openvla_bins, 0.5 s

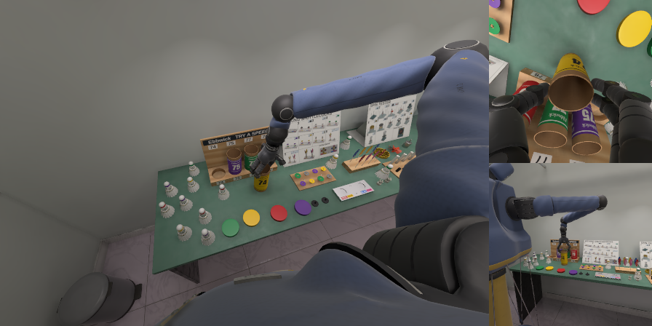R 97 29 837, -11 55 83, -77 48 -42, 72, tips 0 -48 176, 15 46 178, -15 47 178. Base. Camera 816, 0 -66 -75

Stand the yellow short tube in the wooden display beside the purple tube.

120 89 82 128 124 125 96 128 128 128 128 128 128 128 128 128 128 128 128
